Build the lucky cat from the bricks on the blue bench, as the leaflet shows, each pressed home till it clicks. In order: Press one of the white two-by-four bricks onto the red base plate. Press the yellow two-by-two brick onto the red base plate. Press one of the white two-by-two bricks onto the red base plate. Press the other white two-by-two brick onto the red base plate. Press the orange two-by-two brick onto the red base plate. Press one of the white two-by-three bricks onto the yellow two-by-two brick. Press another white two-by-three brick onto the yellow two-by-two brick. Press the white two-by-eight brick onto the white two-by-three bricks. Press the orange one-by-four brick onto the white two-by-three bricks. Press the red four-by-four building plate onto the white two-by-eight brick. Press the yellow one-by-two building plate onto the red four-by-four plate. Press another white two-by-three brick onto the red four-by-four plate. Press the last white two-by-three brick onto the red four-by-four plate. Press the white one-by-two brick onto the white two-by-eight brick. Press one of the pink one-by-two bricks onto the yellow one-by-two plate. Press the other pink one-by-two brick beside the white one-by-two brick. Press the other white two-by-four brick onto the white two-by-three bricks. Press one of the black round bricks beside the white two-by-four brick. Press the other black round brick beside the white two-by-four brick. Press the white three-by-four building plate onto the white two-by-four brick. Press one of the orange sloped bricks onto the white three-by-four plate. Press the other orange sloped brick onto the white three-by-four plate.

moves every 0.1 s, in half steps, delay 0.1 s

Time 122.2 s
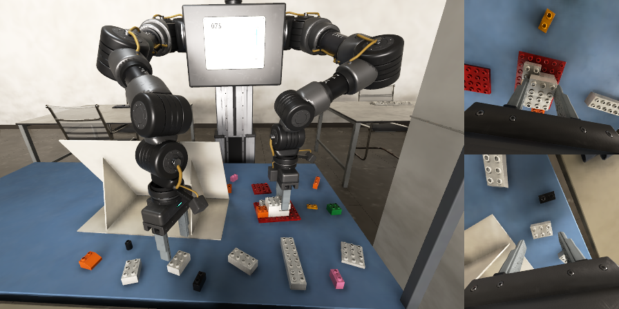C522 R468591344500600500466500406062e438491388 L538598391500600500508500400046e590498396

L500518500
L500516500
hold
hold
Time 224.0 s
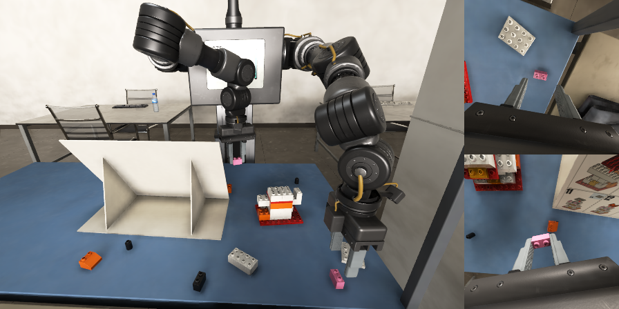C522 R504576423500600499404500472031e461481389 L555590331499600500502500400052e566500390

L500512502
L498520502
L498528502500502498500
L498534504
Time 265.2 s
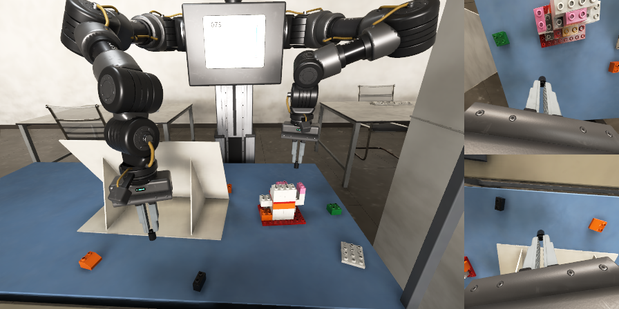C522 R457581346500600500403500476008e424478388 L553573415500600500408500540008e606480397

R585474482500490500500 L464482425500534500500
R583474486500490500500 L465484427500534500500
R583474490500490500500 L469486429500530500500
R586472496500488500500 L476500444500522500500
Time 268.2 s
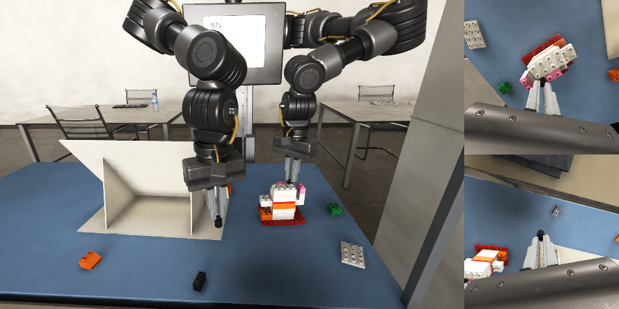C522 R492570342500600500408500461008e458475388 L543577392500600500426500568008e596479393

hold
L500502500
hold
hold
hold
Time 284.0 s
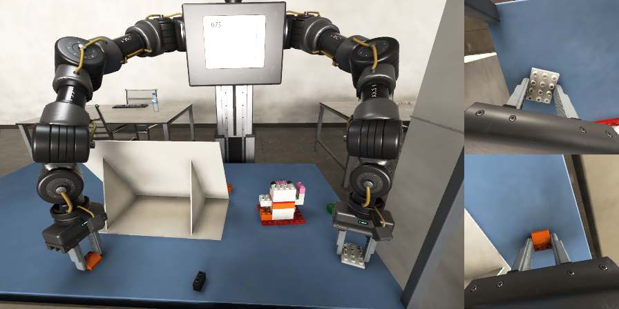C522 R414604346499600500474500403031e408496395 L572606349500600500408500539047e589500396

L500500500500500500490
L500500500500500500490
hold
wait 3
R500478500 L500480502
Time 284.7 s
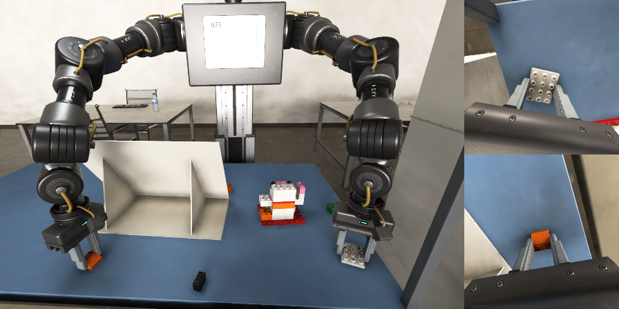C522 R414604346499600500474500403030e408496395 L572606349500600500408500539047e589500396

R502458500 L498458504500502500500
R516440496 L491438511500512500500
R536432494500500498500 L482426520500520500500
R551434491 L475426529500528500500
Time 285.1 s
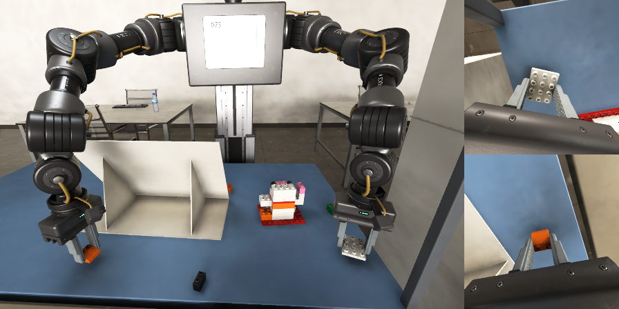C522 R417595346500600500474500403030e404487394 L570596351500600500410500544047e596490395

R561442488 L471430535502532500500
R571452487 L468430539502534500500
R577462488 L470434539502532500500
R581470490 L468450537502532502500
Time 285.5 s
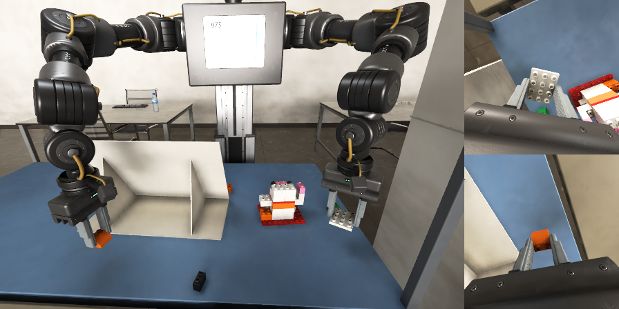C522 R428584344500600500474500403030e408481392 L565583357500600500421501561047e600481395

R587472489 L466468538502534502500
R588474491 L464482538500534500500
R586474492 L462490540500534500500
R584472492 L462494542500534500500
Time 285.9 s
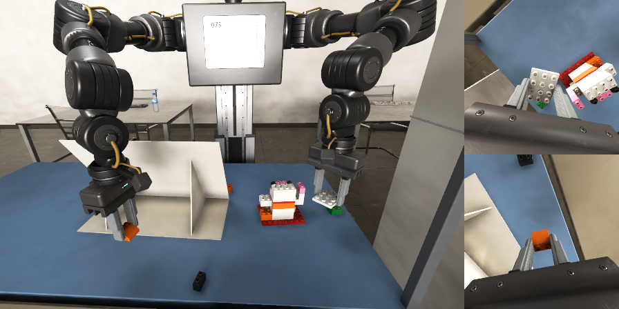C522 R446578342500600500474500403030e419479388 L558575365500600500438500578047e601475395

R583474490 L464494540500534500500
R584478494 L464494540502532500500
R584480498 L464494540502532500500
R587478501 L464494540500534500500e475484492
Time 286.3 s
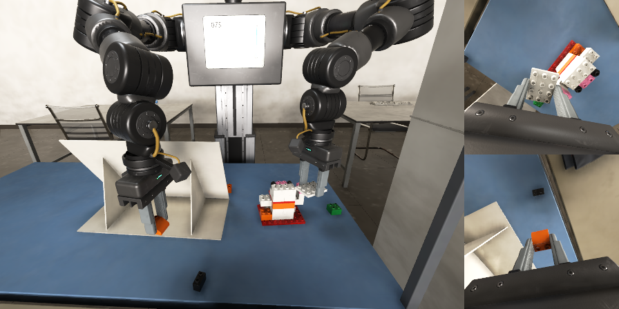C522 R464573340500600500474500403030e433477386 L550574373500600500459500591047e598473394

R583478502 L464494540500534500500e475486494
R568482501 L462498542500532500500
R548488501 L460502542500532500500
R524496500 L465510536502524500500
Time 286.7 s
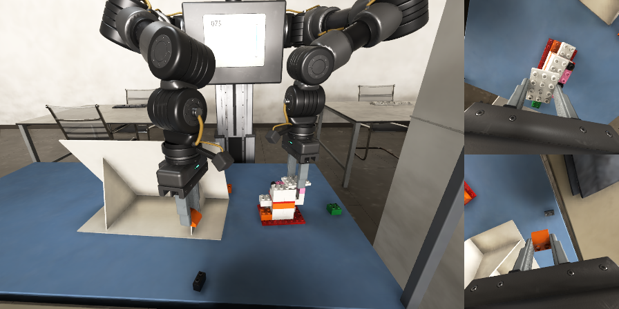C522 R482568340500600500474500403030e450475387 L541573383500600500485500599047e591472392

L472514525502516500500
L483512514
hold
hold
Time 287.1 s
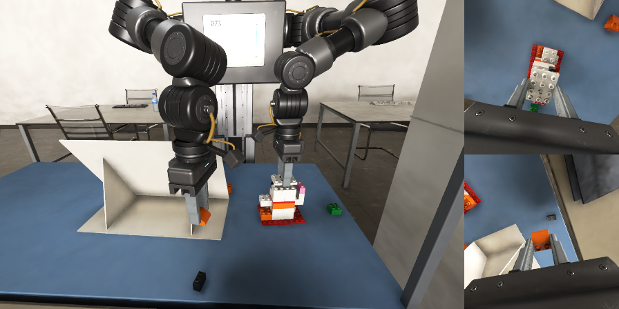C522 R483568340500600500474500403030e451475387 L536575387500600501496499600047e587474391

hold
hold
hold
L498502500
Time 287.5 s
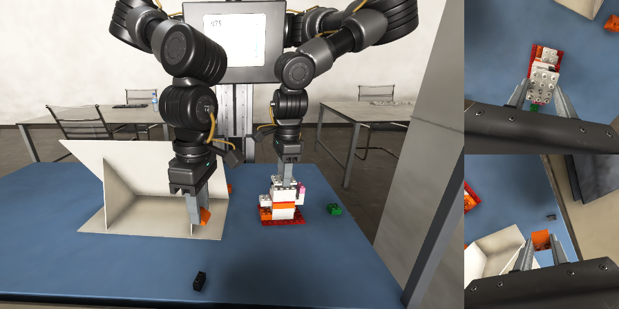C522 R484568340500600500474500403030e451475387 L536575387500600501496499600047e588474391

L498506500498500500500
L500510500
L500510500
hold
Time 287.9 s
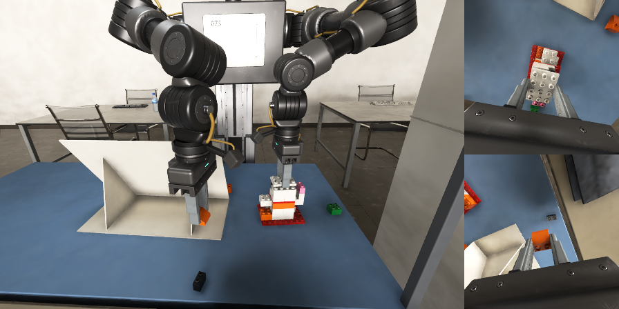C522 R483568340500600500474500403030e451475387 L536576387500600500496500600047e587475391

hold
hold
hold
L502502500
L502504500
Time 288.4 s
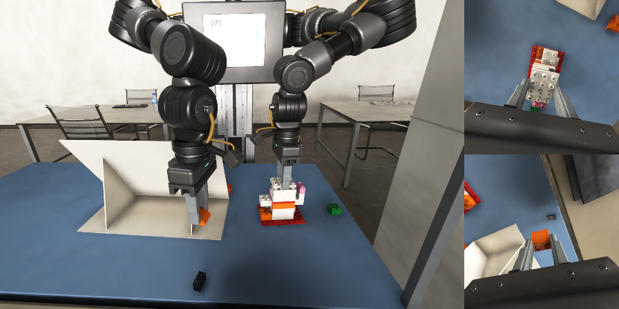C522 R483568340500600500474500403030e451475387 L536577387500600500496500600047e587475391

L500506500
L500504500
L500504500
hold
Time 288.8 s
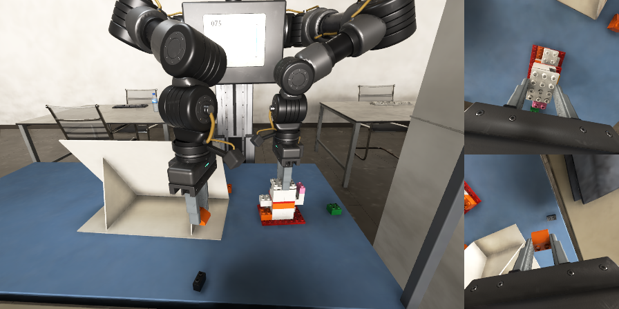C522 R483568340500600500474500403030e451475387 L536578387500600500495500600047e587476391

hold
L500506500
L500512500
L500518500
L500522500
L502524500
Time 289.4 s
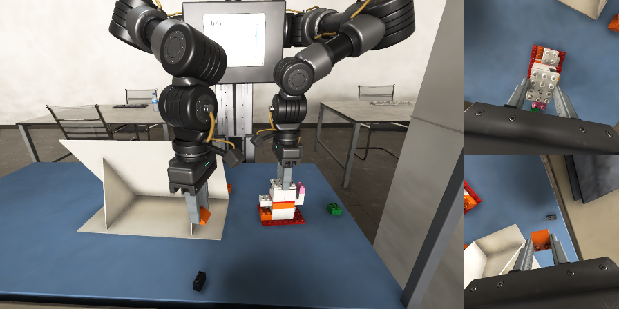C522 R483568341500600500474500403030e451475387 L536578387500600499495501600047e587476391

L502526500
L502526502
L502526502
hold
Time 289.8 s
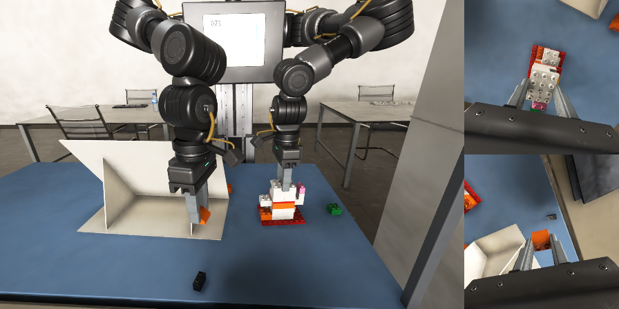C522 R483568341500600500474500403030e451475387 L536579387500600499495501600047e587477391

hold
L500506500500500500514
L500510502502500500510
L500512502
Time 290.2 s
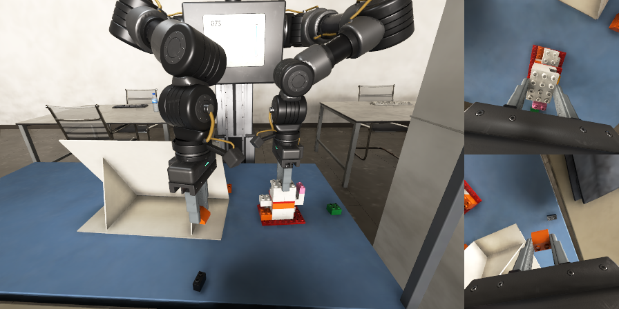C522 R483568341500600500474500403030e451475387 L536579387500600499495501600047e587477391

hold
hold
L500496502
R500500500 L500492500
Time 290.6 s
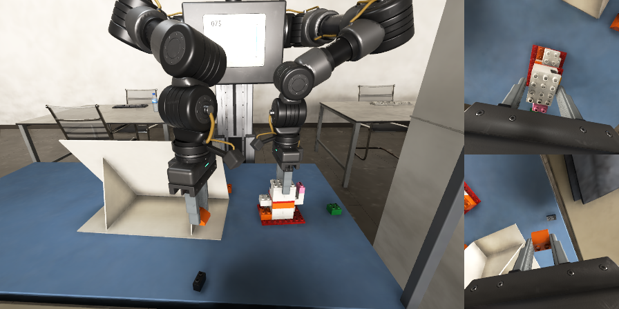C522 R483568340500600500474500403030e451475387 L536580387500600500495500600057e587478391

L500482498
L500472500
L500464500
L500476500
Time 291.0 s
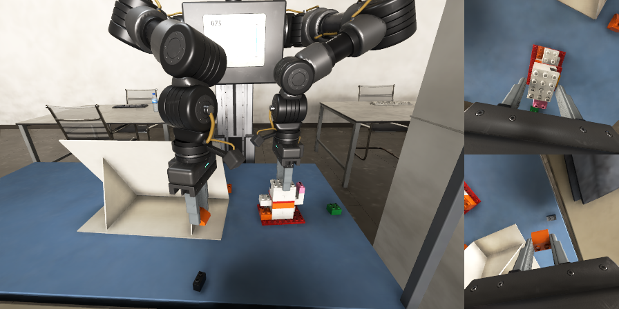C522 R483568340500600500474500403030e451475387 L536576387500600500495500600057e588474391

L500490500
L500500500
hold
L498500502500500500490
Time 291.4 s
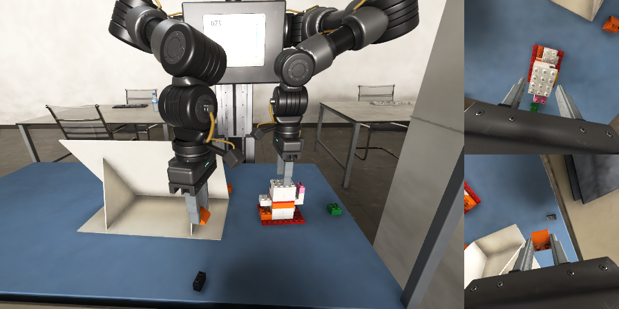C522 R484568340500600500474500403030e451475387 L536574387500600500495500600057e588473391

L487492515500502500500
L475486529
L458486544500502500500
L445492556500504500500
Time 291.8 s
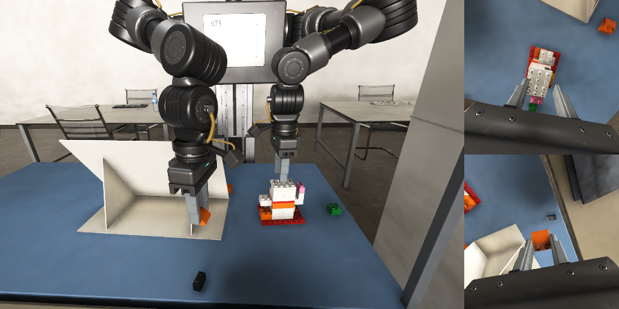C522 R484568340500600500474500403030e451475387 L534572390500600500496500600047e586472391

L438500562
L438506562500504500500
L441514558500504500500
L443522556500504500500
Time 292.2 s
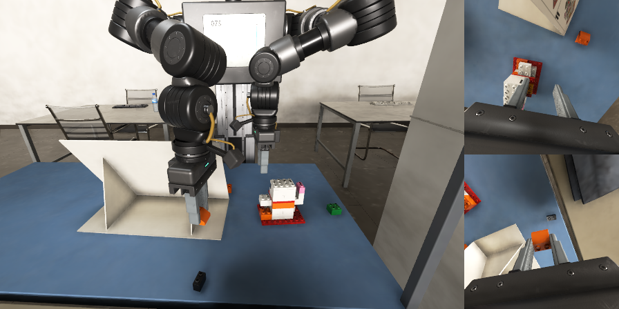C522 R483568340500600500474500403030e451475387 L520572404500600500499500600047e570476389

L443530554500504502500
L443536550500504502500
L441538550500504500500
L439540550
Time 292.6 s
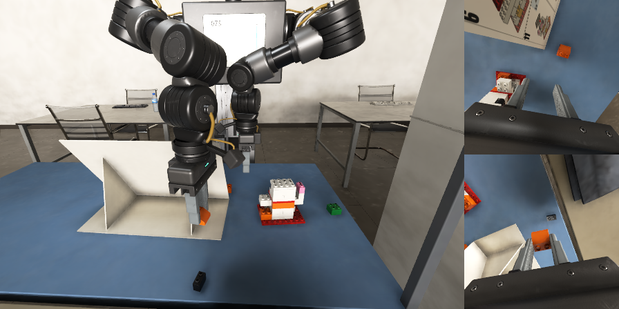C522 R483568340500600500474500403030e451475387 L509578413500600500502500600047e559482390

L440544546500504500500
L448548539
L462544526
L476536516500502500500
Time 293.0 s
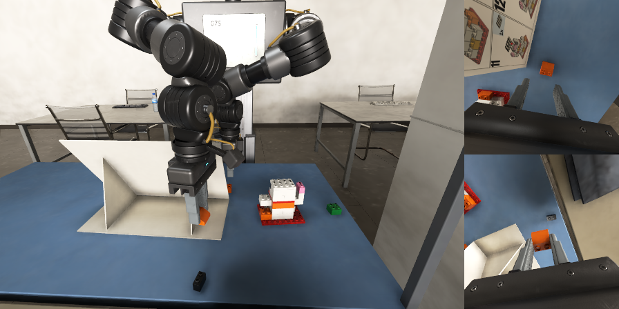C522 R483568340500600500474500403030e451475387 L497587423500600500504500600047e544491395

L489520507
hold
hold
hold
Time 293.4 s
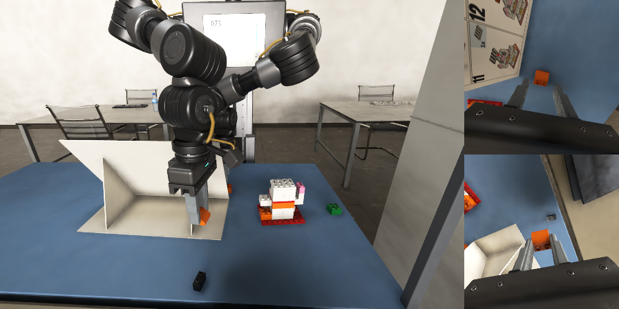C522 R483568340500600500474500403030e451475387 L494592425500600500505500600047e540495397

hold
L502508500
L504518500
L504528500498500502500
L504534500
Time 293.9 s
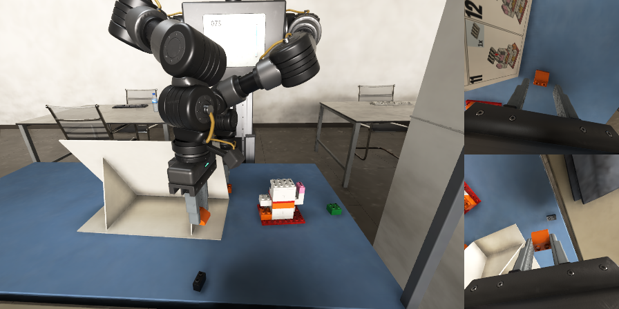C522 R483568340500600500474500403030e451475387 L494595425500600500505500600047e541498398

L502538500e511542507
L500536498e513550509
L500528500e511538509
L502518498e505518508
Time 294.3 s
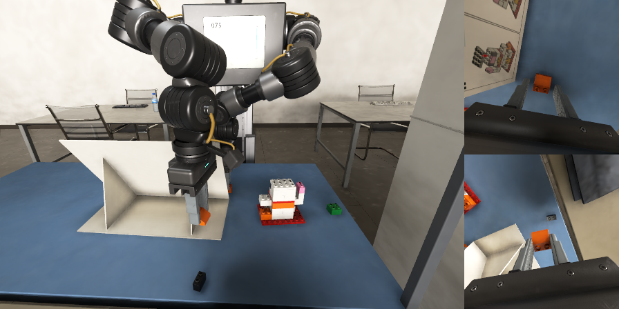C522 R483568340500600500474500403030e450476387 L494602424499600500505500600047e543506399

L502510500e502508504
hold
hold
hold
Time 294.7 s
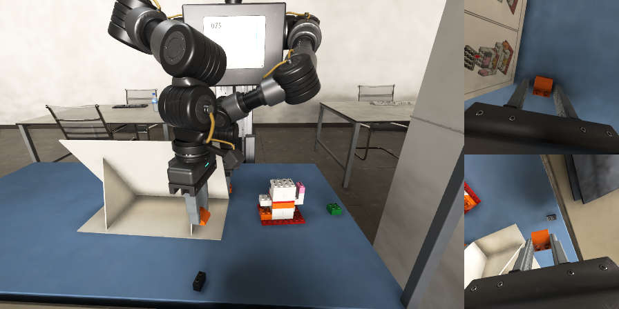C522 R483568340500600500474500403030e450476387 L495604424499600499505501600047e543507400

L498500500500500500460
L500500500500500500460
L500500500500500500460
L500500500500500500460
L500500500500500500469
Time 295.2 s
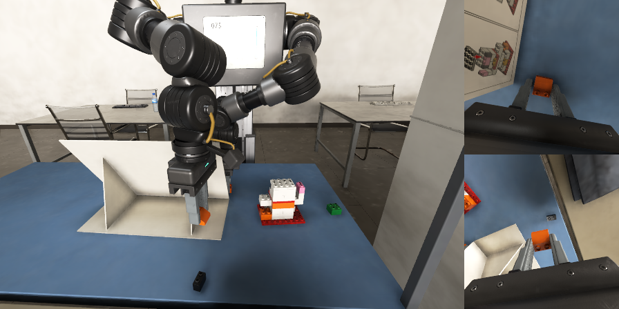C522 R483568340500600500474500403030e450476387 L495604424499600499505501600031e543507400

hold
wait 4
L500478502
L502456504
L512436499
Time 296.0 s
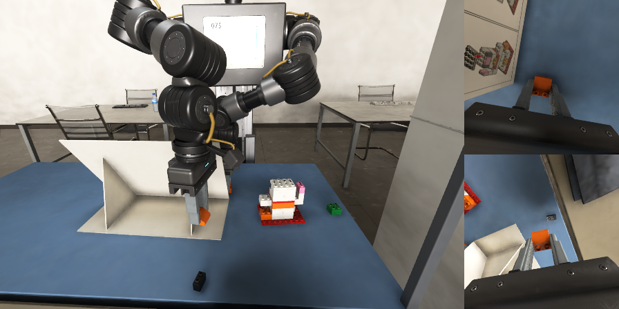C522 R483568340500600500474500403030e450476387 L495601425499600499505501600030e543504399

L523426492502500498500
L534422483502498498500e523426472
L544424478e529414471
L551436467502496498500e548424473
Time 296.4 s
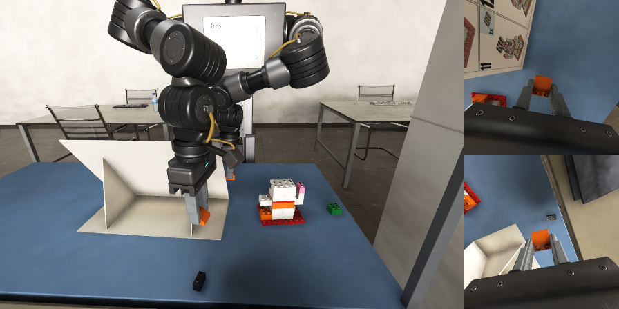C522 R483568340500600500474500403030e450476387 L499588423500600500505500600030e547494395

L558450456
L564458452502496500500
L565462449500494500500
L565462449500494500500
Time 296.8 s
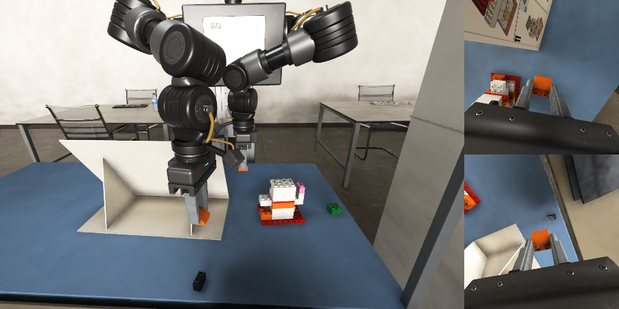C522 R483568340500600500474500403030e450476387 L511576415500600500502500600030e560481390

L565466449500496500500
L567478443500496500500
L568492439500494498500
L570500437
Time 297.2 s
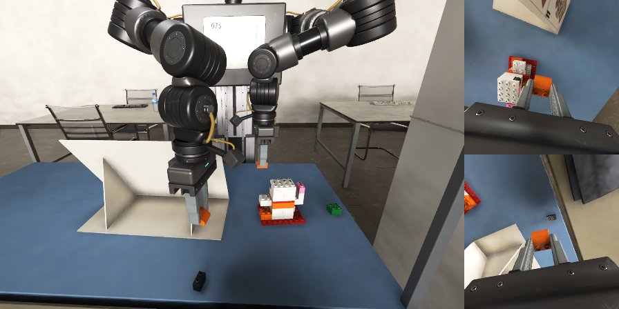C522 R483568340500600500474500403030e450476387 L525569403500600500498500600030e578474389

L567506441500496500500
L552512453
L535516468
L517510486
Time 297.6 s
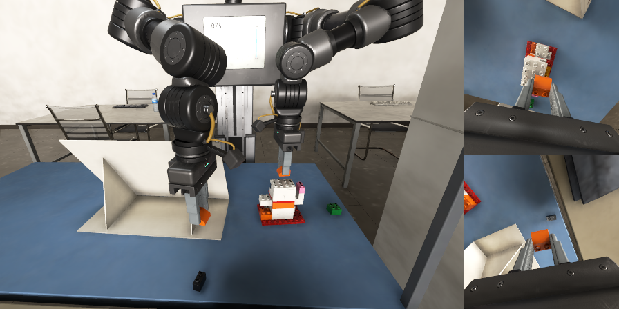C522 R484568340500600500474500403030e450476387 L538570391500600501495499600030e592473392

hold
hold
hold
L500500500
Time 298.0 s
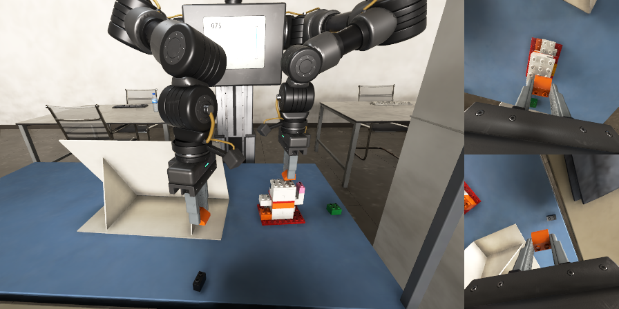C522 R483568340500600500474500403030e450476387 L541572390500600501495499600030e594474392

L498504500
L498508500
L498508500498500500500
L498506500
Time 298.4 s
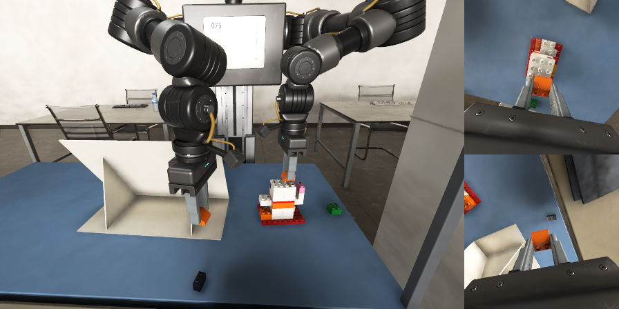C522 R484568340500600500474500403030e450476387 L540573390500600500495500600030e593475392

L500504502
hold
hold
hold
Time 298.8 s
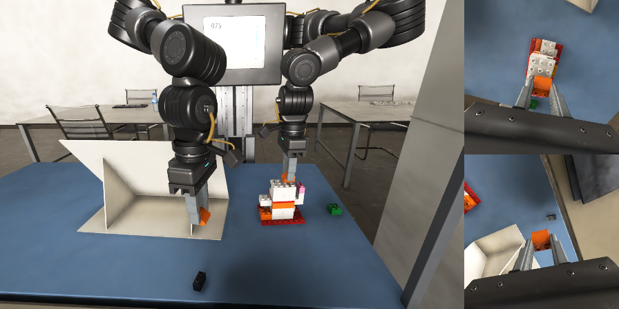C522 R484568340500600500474500403030e450476387 L540574390500600500495500600030e594475392

hold
L500502500
L500504500
L500504502
L500504502
L498504500
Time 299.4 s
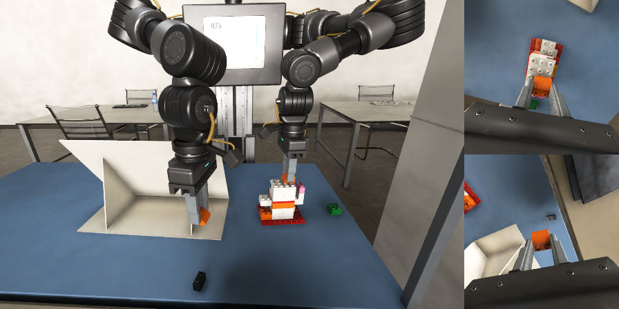C522 R483568340500600500474500403030e450476387 L540574390500600500495500600030e594476392

L498504500
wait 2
L500506500
L500510500
L500514500
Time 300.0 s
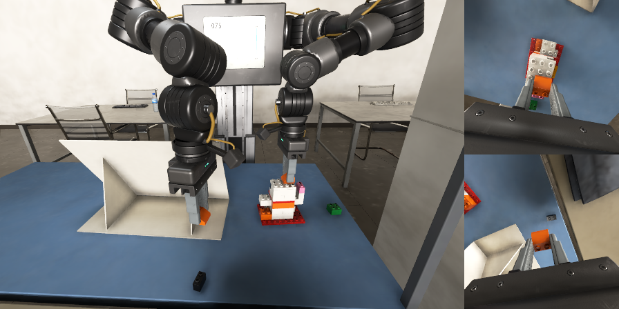C522 R483568340500600500474500403030e450476387 L540575390500600500495500600030e593476392

L500514500
L500512500
L500514500
hold
hold
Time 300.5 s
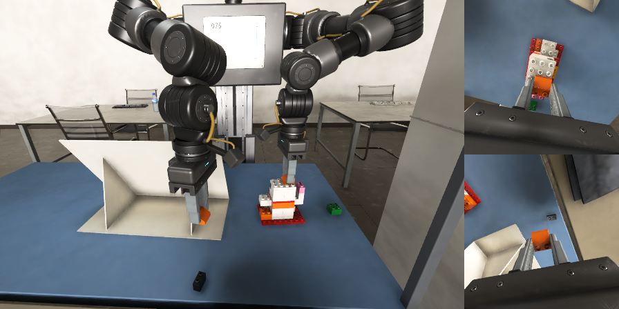C522 R483568341500600500474500403030e450476387 L540575390500600499495501600030e593477392

hold
L500504500502500500515
L500506500502500500514
hold
hold
